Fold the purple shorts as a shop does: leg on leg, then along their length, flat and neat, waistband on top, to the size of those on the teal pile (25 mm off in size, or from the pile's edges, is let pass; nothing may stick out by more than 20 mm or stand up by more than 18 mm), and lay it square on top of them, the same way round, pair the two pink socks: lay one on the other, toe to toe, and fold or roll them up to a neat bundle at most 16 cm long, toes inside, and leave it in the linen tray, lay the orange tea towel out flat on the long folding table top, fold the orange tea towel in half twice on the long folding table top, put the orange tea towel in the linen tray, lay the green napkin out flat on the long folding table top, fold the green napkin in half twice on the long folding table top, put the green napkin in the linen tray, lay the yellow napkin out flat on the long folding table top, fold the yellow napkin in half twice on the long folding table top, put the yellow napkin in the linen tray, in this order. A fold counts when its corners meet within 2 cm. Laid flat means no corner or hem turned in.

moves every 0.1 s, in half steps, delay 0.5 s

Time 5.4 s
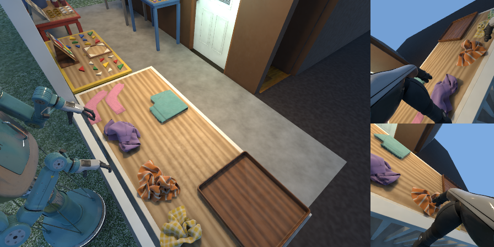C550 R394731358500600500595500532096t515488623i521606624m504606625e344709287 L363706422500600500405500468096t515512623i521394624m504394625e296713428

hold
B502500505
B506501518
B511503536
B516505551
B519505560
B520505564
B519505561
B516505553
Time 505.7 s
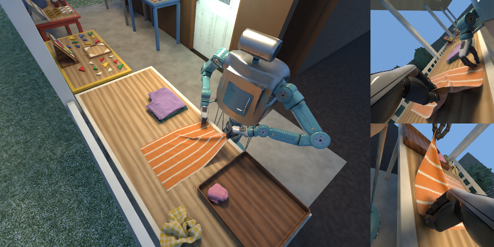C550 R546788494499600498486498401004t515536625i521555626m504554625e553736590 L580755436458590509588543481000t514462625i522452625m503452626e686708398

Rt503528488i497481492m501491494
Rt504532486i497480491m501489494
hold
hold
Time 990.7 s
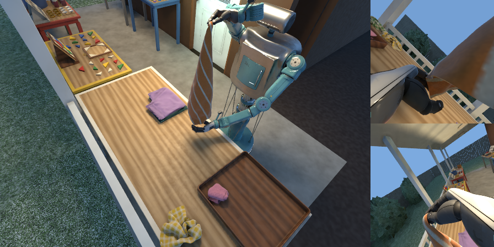C550 R532598484427530439436500577000t515548624i522553626m505544622e570615557 L524759464407503537537500593036t515479624i521428625m504427625e636721478

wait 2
L501498498t500496500i500504500m500505500
L502498497
L504496495t500496500i500504500m500505500
L502496497t500496500i500504500m500505500
L504494498m500505500
L503494500t500497500i500504500m500505500
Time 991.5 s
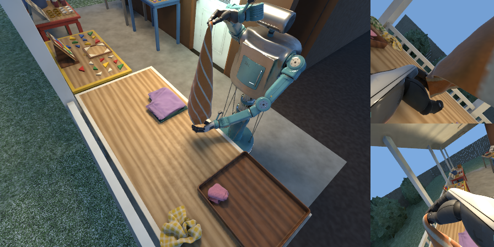C550 R532598484427530439436500577000t515548624i522553626m505544622e570615557 L525759464407503537537500593036t515479624i521428625m504428625e636721478

Lt500496500i500504500m500505500
Li500504500m500505500
L501500498t500496500i500504500m500505500
Lt500496500i500504500m500505500
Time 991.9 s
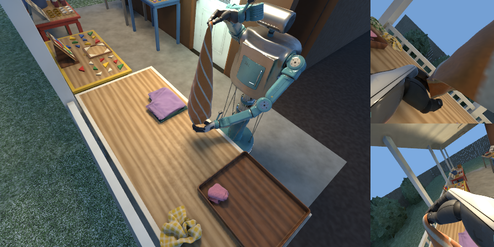C550 R532598484427530439436500577000t515548624i522553626m505544622e570615557 L525758463407503537537500593025t515474624i521433625m504435625e638722477

Lt500496500i500504500m500505500
Lt500496500i500504500m500505500
Lt500496500i500504500m500505500
Lt499496500i500504500
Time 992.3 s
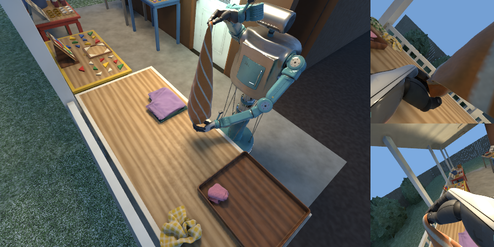C550 R532598484427530439436500577000t515548624i522553626m505544622e570615557 L526758463407503537537500593015t515470624i521438625m504441625e639722477

Lt499496500i500505500m500503500
Lt500496500i500505500m500505500
Lt500495500i500505500
Lt500494500i500506499
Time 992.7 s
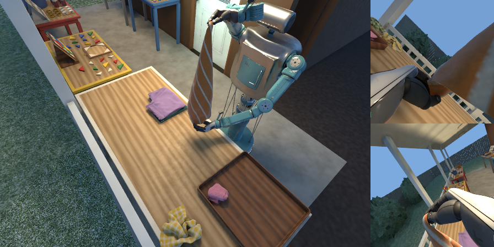C550 R532598484427530439436500577000t515548624i522553626m505544622e570615557 L526758463407503537537500593005t516465624i521443625m504447626e639722477

Lt500493498i500505498m500504498
Lt501485495i499510496m500506496
Lt502477491i498514494m501509495
Lt502474490i498514494m501510495
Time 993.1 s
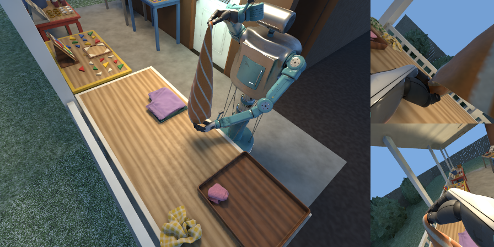C550 R532598484427530439436500577000t515548624i522553626m505544622e570615557 L526758463407503537537500593000t515463625i521447626m504451626e639722477

hold
hold
Li495511495
Li494509496m502509495
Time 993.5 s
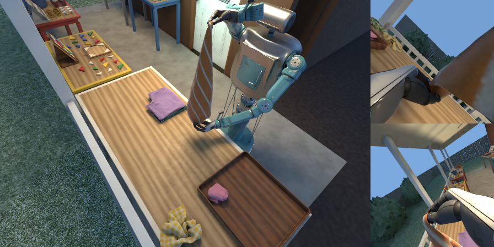C550 R532598484427530439436500577000t515548624i522553626m505544622e570615557 L526758463407503537537500593000t515464626i521451625m504451627e639722477

Rt503524488 Lt503473490i494509496
R492508511500498500500i497478490e483494520 L510498490500500497500t504469487i495514494m501511494
R480522527500494500500t503523488m500499499 L525492476499498494500i499516492m500511493
R461538548501490498500e428500569 L546484459499494492500t506469486
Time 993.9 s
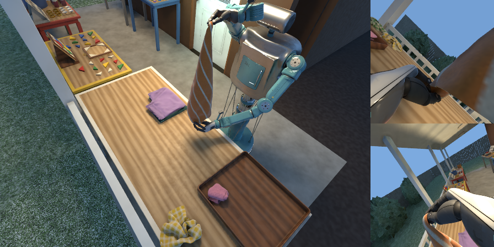C550 R532598484427530439436500577000t515548624i522553626m505544622e570615557 L526758463407503537537500593000t515463626i525454624m503452627e639722477

R450550563502486497500i497479490 L561478449496494489500e592526471
R449554564502486497500t503523489 L565474447496494489500
R455550556502486497500 L557474451496494489500t505470487e573522500
R459548551502488497500 L552476454496494489500
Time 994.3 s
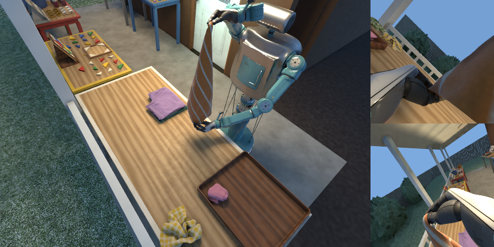C550 R531599486427530438435500576000t515548624i522553626m505544622e566614561 L527757461407504537537500593000t513463625i521452625m508451627e643723474

R457546553502486497500 L551472456494494491500
R459546551504486498500t503522489 L553472457496494489500
R463542545504484501500 L549474459494494488500
R469540537508484503500 L543476463490496490500
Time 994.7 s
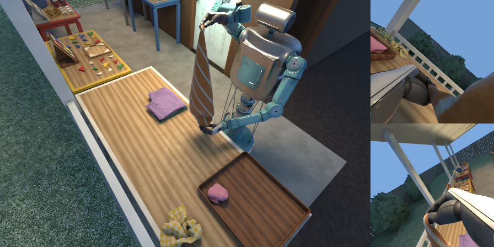C550 R522610498434531432428499570000t515548623i522553626m505544622e549618579 L539753451406512532532499595000t513462625i522452625m508450627e660729472

R476538529513484512500 L537476468479502494500
R481538526519484522500 L530476470470508500500
R484534521520482527500 L529478472466510502500
R483530520520482527500 L528478473466510502500
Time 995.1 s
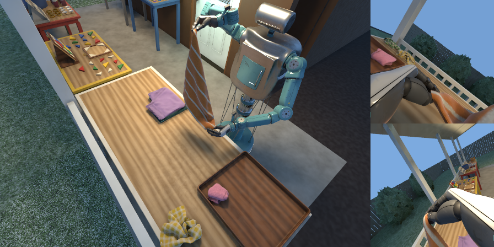C550 R513619508441533426422499562000t515549623i522553626m505544622e539626594 L550748441406520527528500596000t513462625i522452625m508450626e672722459

R484526518520482527500 L526474475466510502500e523506510
R486526515521482528500 L524476475464508501500
R489526514520482530500e499522552 L524478475464508501500
R489526514518482529500 L522480477464508501500e518466466
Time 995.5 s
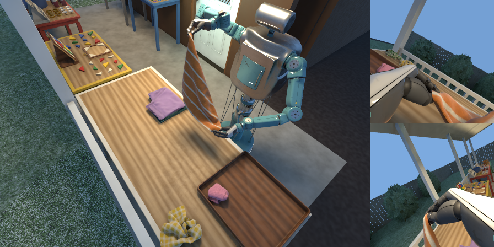C550 R509627514446535423416484551000t515549623i522553626m505544622e535633606 L557743434407528525530515594000t513462625i522452625m508450626e678719456

R490524513520482527500 L523476480465510503500
R492526511520482527500 L522478481466510502500
R492522511520482527500 L522476481466510502500
R492522511520482527500 L520478483466510502500
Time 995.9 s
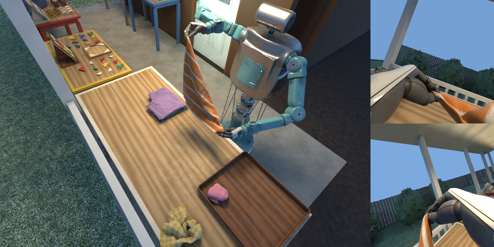C550 R506633517449536421416460536000t515549623i522553626m505544622e534638617 L562739429409533523536538585000t513462625i521452625m508450626e683718455

R489524512521482528500i497479491e510522543 L519478484464510501500
R489524512521482528500 L518478483464510501500
R490524513520482527500 L518478483466510502500
R492524511520482527500 L516478482466510502500
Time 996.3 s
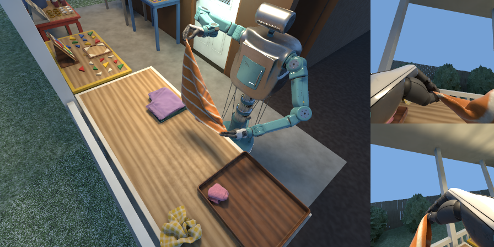C550 R504638520452536420423439518000t515549623i522553626m505544622e535644626 L567734424410538520540558570000t513462625i521452625m508450626e686709448

R490528510520482527500t503523489 L515478484464510501500
R488530509518480529500 L514476485464510501500
R488532509518480529500e511516526 L515472484466510502500
R487534510520482527500 L515470486466510502500
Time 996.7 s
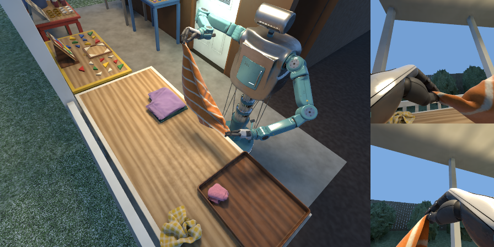C550 R502643522455539420436423499000t515548623i523552626m505544621e537648635 L571730421411542516544574550000t512462625i521452625m508450626e688703443

R489534514520482527500 L515468486466510502500
R489540514521484526500 L515468486467508500500
R485548516518488519500 L515466486475504496500
R484554515516494509500 L515462486485498494500
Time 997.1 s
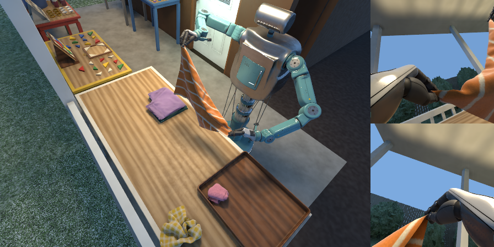C550 R500650524457542420454414479000t515549623i523552626m505544622e539653641 L574725417411544512546585527000t512462625i521452625m508450627e688697440

R482562517513498500500 L515460486493492490500
R481568518511502496500 L512456487497488488500
R481580518512502494500 L510452490500486487500
R481588518512504494500e500516500 L509450492502486487500
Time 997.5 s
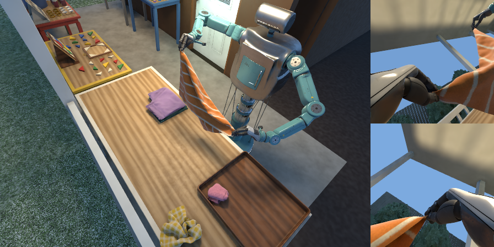C550 R498658527459545421475411462000t515549623i523552626m505544622e541657644 L578718414411546506546589503000t512462625i521452625m508450627e690692438

R480596517512504494500 L510448490501488486500
R480596517512504494500 L511448488500488487500
R484580515509502494500 L509458492500490490500
R487552510506502495500 L506472495500492493500
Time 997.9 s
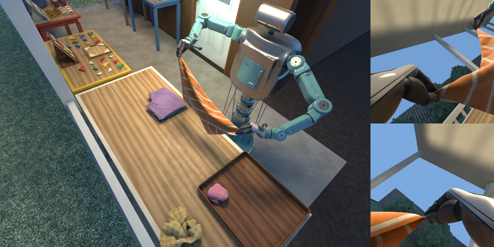C550 R494671531459552425475415454000t515549623i523552626m505544622e542662646 L581710411415553499553585502000t512462625i521452625m508450627e697685437

R494526505504502498500 L502486497
hold
hold
hold
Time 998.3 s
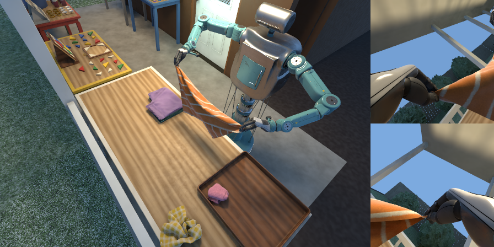C550 R490691534460560431470420448000t515549623i523552626m505544622e541666646 L583700409421561491560580507000t512462625i521452625m508450627e701677437

R499500502
hold
hold
hold
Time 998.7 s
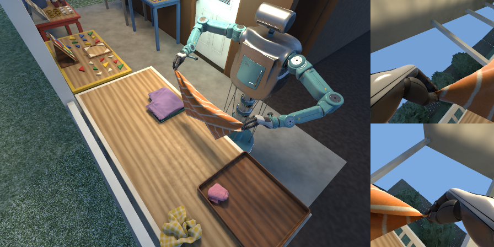C550 R489696535460562432469422446000t515549623i523552626m505544622e541667645 L583697408423563489562578509000t512462625i521452625m508450627e702676437

hold
hold
L499498502
hold
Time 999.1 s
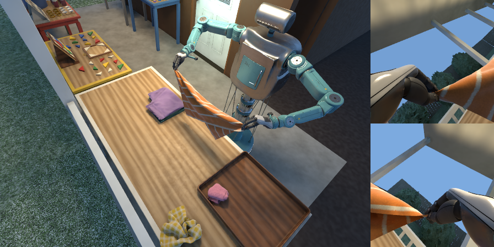C550 R489696536460562432469422446000t515549623i523552626m505544622e541667645 L583697408423562489562578509000t512462625i521452625m508450627e702676437

hold
hold
hold
hold
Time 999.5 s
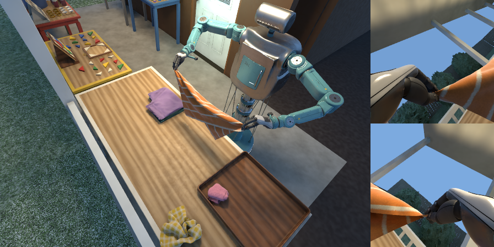C550 R489696536460562432469422446000t515549623i523552626m505544622e541667645 L583697408423562489562578509000t512462625i521452625m508450627e702676437

hold
R507496498 L520500510
R515492496503500500500 L540500520500500497500
R524490495504500498500 L563500533501500496500
R528490496505500496500 L577502541502500494500
R531494496505500496500 L580504543500502493500
R530496497505500496500 L577502543500502493500
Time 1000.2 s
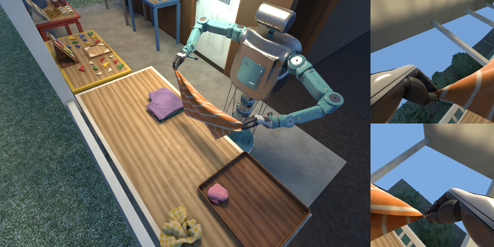C550 R489696535460562432469422446000t515549623i523552626m505544622e541667645 L584697409423562490562578509000t512462625i521452625m508450627e703676437

R527498498505500496500 L573504543502500494500e543422535
R528500499507498498500e502482504 L570506540502500494500
R530500500507498498500 L564508541501500496500
R529500502505500496500 L563512543501502496500
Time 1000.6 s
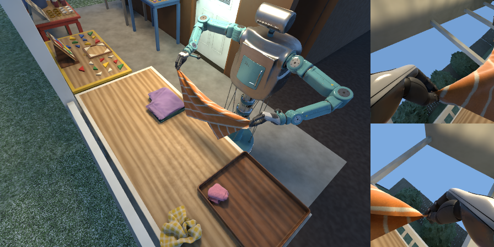C550 R495694534462565434467424444000t515549623i523552626m505544622e542664646 L599698416425566490565575509000t512462625i521452625m508450627e716665443

R529510504 L562526547
R528516506 L564542548
R526526505 L557560543
R523532502 L546572535
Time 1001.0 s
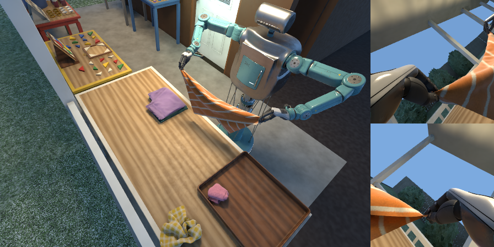C550 R501694534463568437466427441000t515549623i523552626m505544622e542661647 L614699425428569490568573510000t512462625i521452625m508450627e724650450

R514538501 L527578520
R503542500 L511580508
R495550496 L495582496
R489556494 L487580488
